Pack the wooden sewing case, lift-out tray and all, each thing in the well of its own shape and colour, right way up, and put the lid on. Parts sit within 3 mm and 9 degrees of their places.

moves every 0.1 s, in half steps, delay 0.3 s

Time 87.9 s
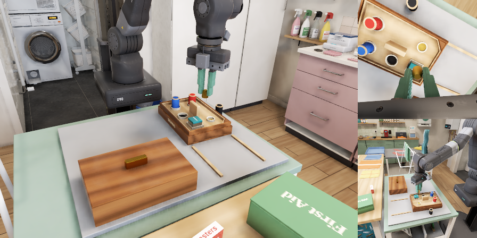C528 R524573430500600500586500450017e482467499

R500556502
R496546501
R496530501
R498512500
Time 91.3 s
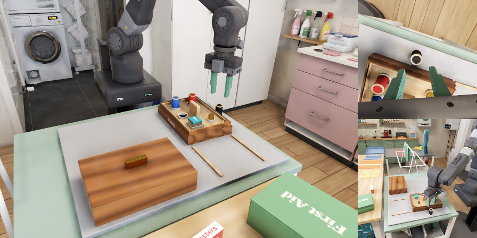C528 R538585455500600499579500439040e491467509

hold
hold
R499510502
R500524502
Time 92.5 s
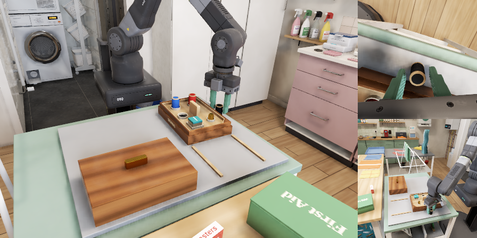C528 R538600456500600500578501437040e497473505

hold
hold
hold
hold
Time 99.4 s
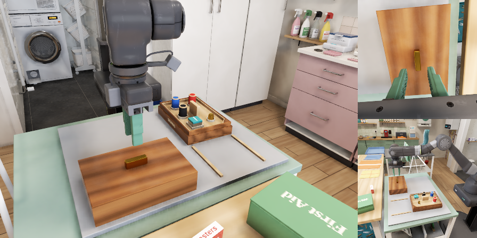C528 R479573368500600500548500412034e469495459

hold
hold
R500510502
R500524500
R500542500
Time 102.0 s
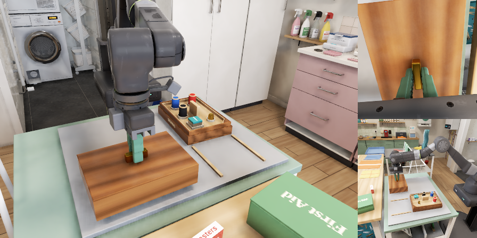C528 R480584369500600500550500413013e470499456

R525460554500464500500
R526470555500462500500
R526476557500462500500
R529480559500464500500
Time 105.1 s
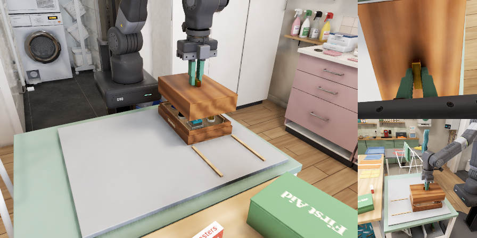C528 R515570442500600500590500544013e475461509

hold
R500506498
R501514496502500501500
R501520496505500503500
R501524498505500503500
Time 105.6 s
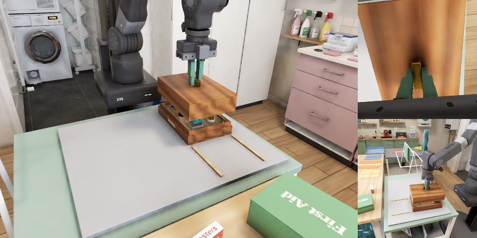C528 R515570442500600500590500544013e475461509

R500522500504500501500
R498518500
R498514500
R499512502
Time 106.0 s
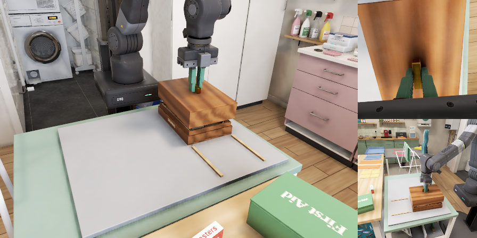C528 R516575441498600504590500544013e478463505

R497510505
R496508507
R496508507498500500500
R497510505496500499500
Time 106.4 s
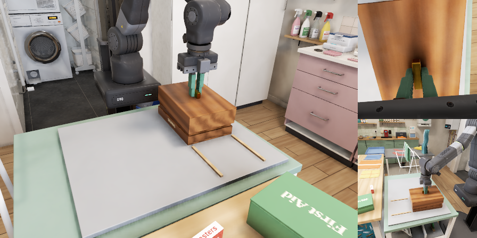C528 R515579441498600504590500544013e479464503

R497510505495500497500
R497508503
R499504502498500499500
R499504502
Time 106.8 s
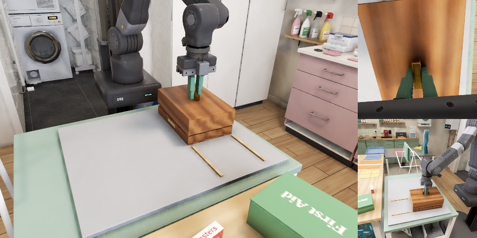C528 R515581442499600502590500544013e480464503

hold
hold
R499502502500500500517
hold
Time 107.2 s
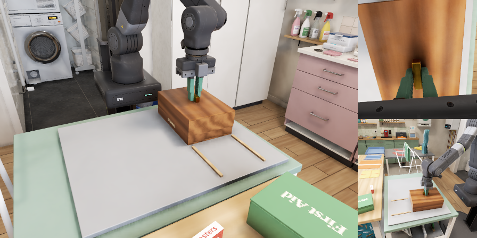C528 R515582442500600500589500545013e480464504

hold
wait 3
R498490500
R498474500
R497452503500500500529
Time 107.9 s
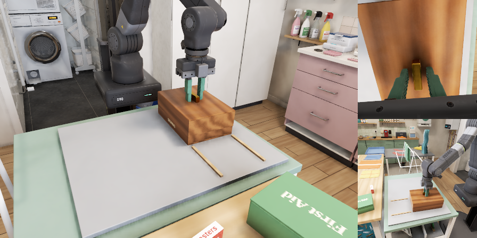C528 R515583442500600500590500545030e480464503

R497428505
R491416513
R480416528
R473430540
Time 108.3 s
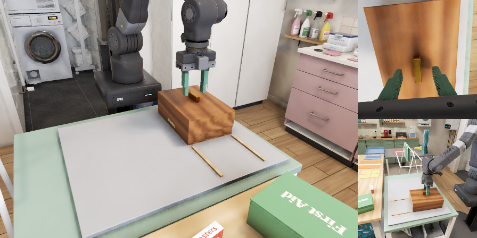C528 R515576442500600500590500545059e478463506

R468448547500500500500
R469468542
R477480532
R486490520
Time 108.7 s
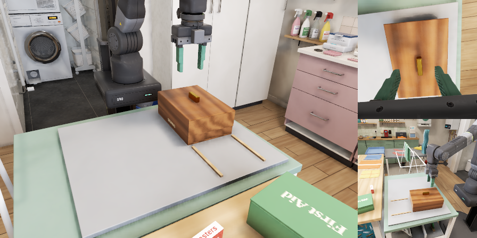C528 R510559448500600500589500545059e468457516

hold
hold
hold
hold
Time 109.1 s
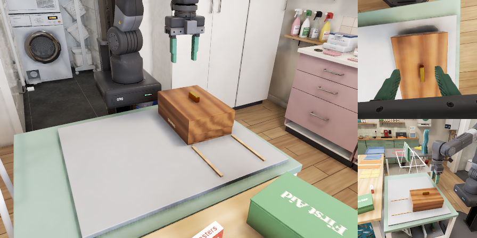C528 R506555454500600500589500545059e462454523

hold
hold
hold
hold
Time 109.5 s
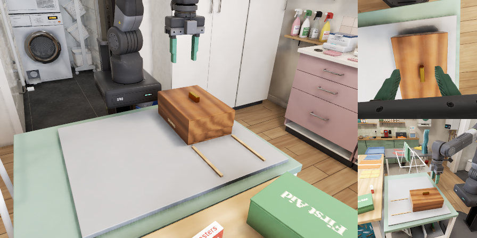C528 R506555454500600500590500545059e462454523

hold
hold
hold
hold
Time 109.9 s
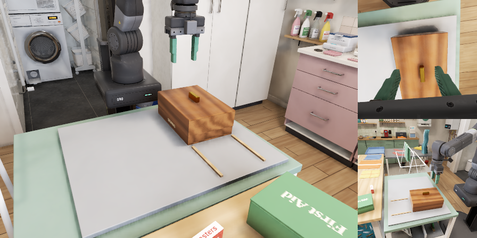C528 R506555454500600500590500545059e462454523

hold
hold
hold
hold
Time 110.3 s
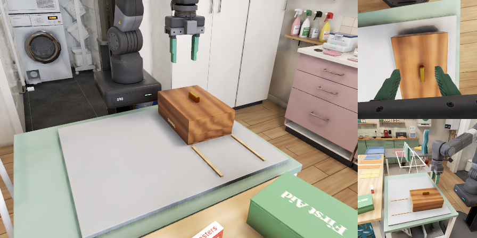C528 R506555454500600500590500545059e462454523

done
